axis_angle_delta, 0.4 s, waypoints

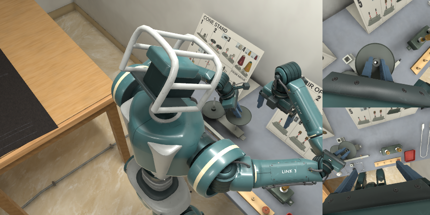R 386 -158 358, 0 0 -100, 0 -100 0, 110. L 438 21 147, 28 -40 -88, -80 -60 2, 21. Base. Camera -305 -487 1271, 34 53 -78, 79 -61 -6

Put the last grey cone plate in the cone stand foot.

left position: 0.1 0.0 -4.5; rotation: -0.87 -0.44 0.22 0.1; gripper: 1.2
base: 0.0 0.0 0.0
